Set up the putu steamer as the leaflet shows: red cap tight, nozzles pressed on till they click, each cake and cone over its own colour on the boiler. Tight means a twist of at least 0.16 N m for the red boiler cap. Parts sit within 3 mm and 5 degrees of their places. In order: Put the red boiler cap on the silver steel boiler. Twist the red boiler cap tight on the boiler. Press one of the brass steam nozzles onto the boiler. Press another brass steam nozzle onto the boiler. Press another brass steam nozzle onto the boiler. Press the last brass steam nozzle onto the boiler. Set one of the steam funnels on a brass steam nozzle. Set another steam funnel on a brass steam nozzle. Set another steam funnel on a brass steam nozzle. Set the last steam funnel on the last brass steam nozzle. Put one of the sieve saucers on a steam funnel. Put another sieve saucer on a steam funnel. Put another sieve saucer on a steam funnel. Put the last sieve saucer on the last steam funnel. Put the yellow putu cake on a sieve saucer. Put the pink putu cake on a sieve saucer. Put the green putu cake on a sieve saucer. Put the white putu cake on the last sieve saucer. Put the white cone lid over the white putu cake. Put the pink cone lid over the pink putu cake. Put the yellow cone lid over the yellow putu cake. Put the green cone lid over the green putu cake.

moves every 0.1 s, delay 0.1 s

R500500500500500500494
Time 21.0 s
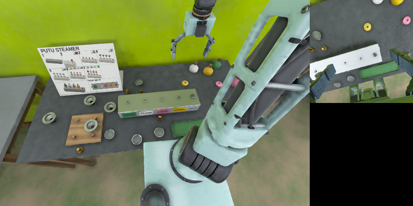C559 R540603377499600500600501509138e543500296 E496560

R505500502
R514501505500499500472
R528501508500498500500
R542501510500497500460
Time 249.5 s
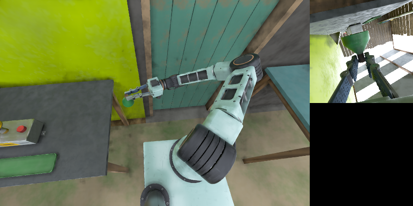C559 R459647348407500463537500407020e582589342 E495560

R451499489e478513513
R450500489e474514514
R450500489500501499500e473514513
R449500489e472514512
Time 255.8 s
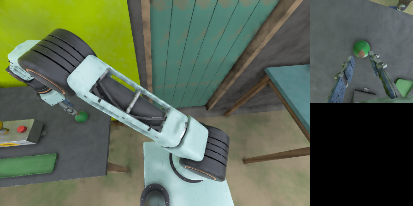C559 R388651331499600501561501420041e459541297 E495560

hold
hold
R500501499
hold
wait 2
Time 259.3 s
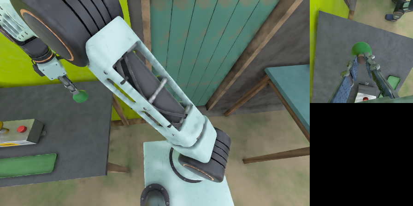C559 R408618344499600501561501420020e478520298 E495560

R532477519
R524483515
R516489510
R508495505
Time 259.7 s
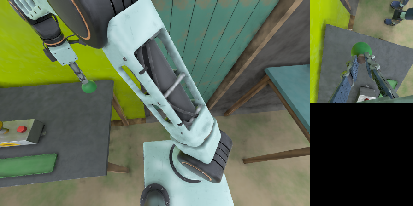C559 R418610350499600500561501421020e484515298 E495560

hold
R500500500
hold
hold
hold
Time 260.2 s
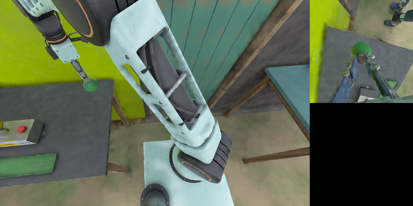C559 R420610351499600501561501420020e486514298 E495560

hold
R500499501
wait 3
B498501500
B490503500
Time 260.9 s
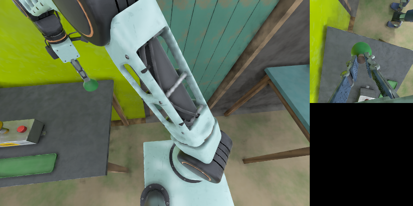C559 R420609351499600500561501420020e485514298 E495560

B479506500
B468509500
B459512500
B451515500
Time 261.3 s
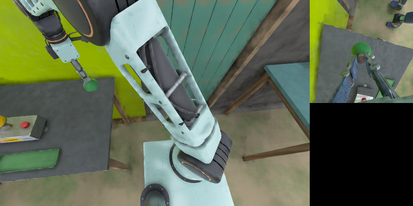C559 R420609351499600500561501420020e485514296 E495560

B445517500
B440518500
B438518500
R500500500 B436519499
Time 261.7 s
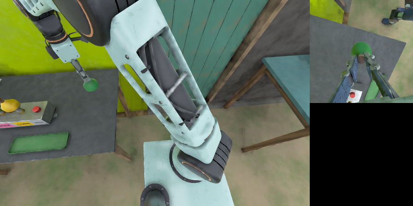C559 R420609351499600501561501420020e485514295 E495560

B437519499
B441518500
B446516500
B452514500
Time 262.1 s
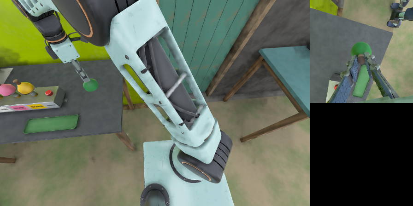C559 R419609351499600501561501420020e485514296 E495560

B460512500
B471509500
B480506500
B491502500
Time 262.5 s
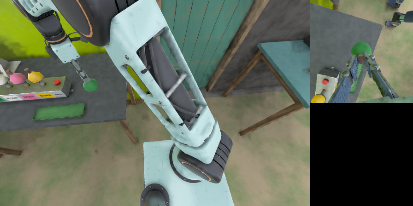C559 R420609351499600501561501420020e485514298 E495560

B498501500
B501502500
B501505500
B500507500
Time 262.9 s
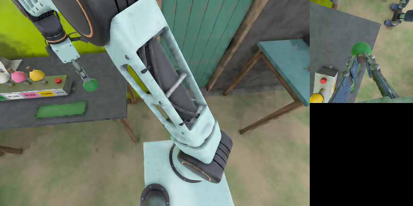C559 R419609351499600500561501420020e485514298 E495560

B499509500
B499510500
B500512500
B500514500
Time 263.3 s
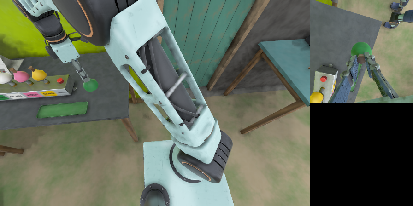C559 R419609351499600501561501420020e485514298 E495560

B500516500
B500518500
B500520500
B500522500
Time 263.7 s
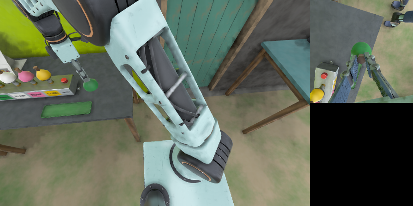C559 R419609351499600501561501420020e484514298 E495560

B500523500
B500525499
B501527499
B501528500
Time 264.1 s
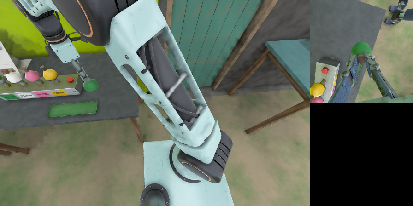C559 R419609351499600501561501420020e484514298 E495560

B500529500
B500531500
B500532500
B500533500
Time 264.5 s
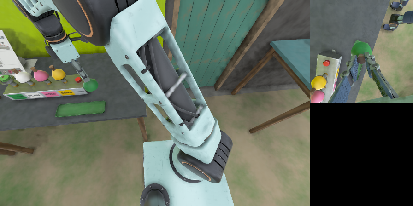C559 R419609351499600501561501420020e484514298 E495560

B500534500
B501535500
B501537499
B501538499
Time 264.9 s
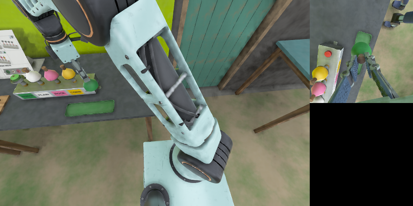C559 R419609351499600501561501420020e483514298 E495560

B500538500
B500538500
B500539500
B500540500
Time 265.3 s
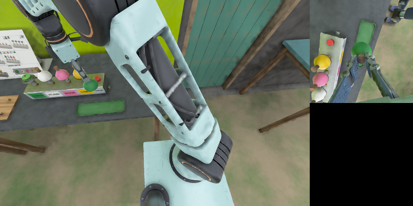C559 R419609351499600501561501420020e483514298 E495560

B501541500
B501541499
B500541499
B500541500
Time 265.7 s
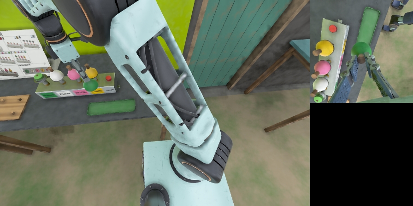C559 R419609351499600501561501420020e486514298 E495560

B500541500
B501541500
B501540500
B500540500
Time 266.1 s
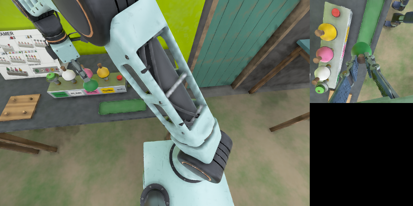C559 R419609351499600501561501420020e483514298 E495560

B500540499
B500539499
B501539500
B501538500
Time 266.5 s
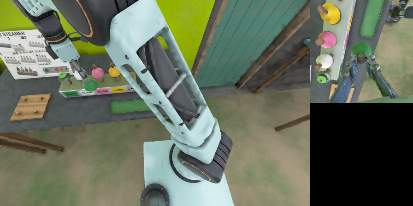C559 R419609351499600501561501420020e483514298 E495560

B500538500
B500537500
B500536500
B501535500
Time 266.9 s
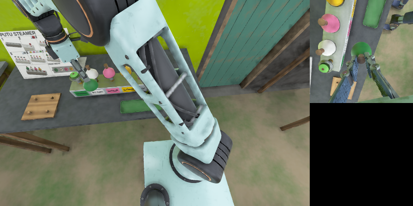C559 R419609351499600501561501420020e484514298 E495560

B501534500
B500533499
B500531499
B500530500
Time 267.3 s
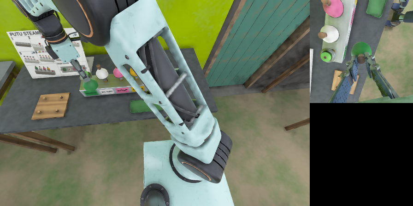C559 R420609351499600500561501420020e484514298 E495560

B500528500
B500527500
B501526500
B501524500
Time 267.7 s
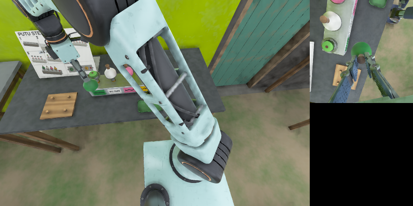C559 R419609351499600501561501420020e484514298 E495560

B500522500
B500520500
B500519500
B500517500
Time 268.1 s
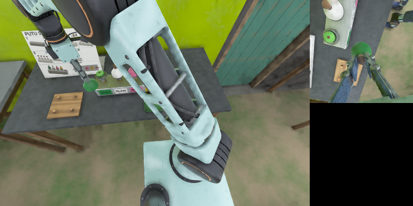C559 R419609351499600501561501420020e485514298 E495560

B500515500
B500513500
B500511499
B500509499
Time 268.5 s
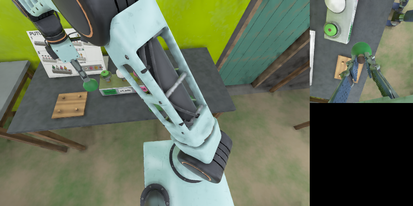C559 R419609351499600501561501420020e485514298 E495560

B500507500
B500505501
B500503500
hold
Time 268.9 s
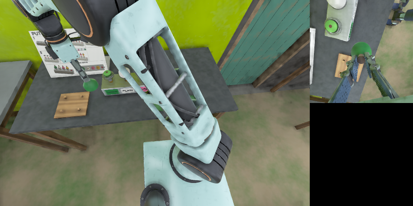C559 R419609351499600500561501420020e485514298 E495560

hold
hold
hold
R503500510
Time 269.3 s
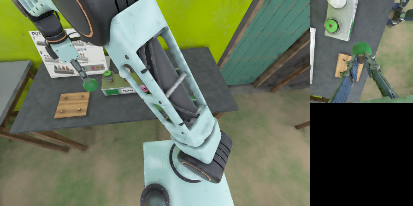C559 R419609351499600501561501420020e485514298 E495560

R507500521
R511501537
R514502548
R516504556
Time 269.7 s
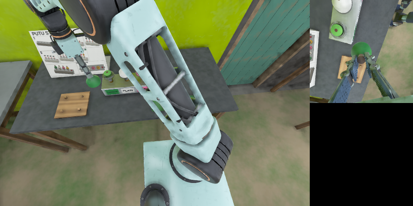C559 R423609363499600500561501420020e485519306 E495560

R515509555
R512519544
R508527530501501500500
R504527515
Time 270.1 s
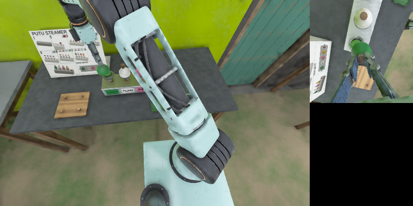C559 R428616383500600500560500420020e483529318 E495560

R501521505
R500511500
hold
hold
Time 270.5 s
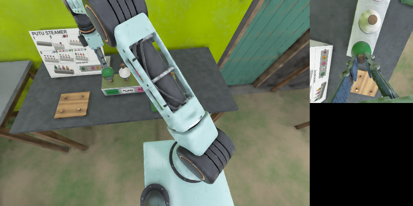C559 R429623386499600501560501420020e482531319 E495560

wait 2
R499500499
R499501499
R499503499
R500504500
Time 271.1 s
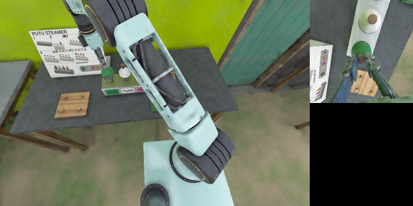C559 R429623386499600501560501420020e482531319 E495560

R500505500
R500505500
R500504500
R499503500
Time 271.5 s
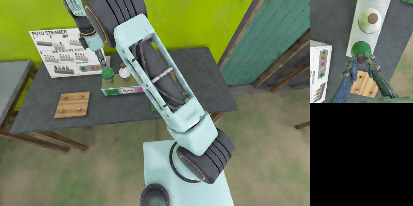C559 R429625386500600501560501420020e482532320 E495560

R500502500
hold
hold
hold
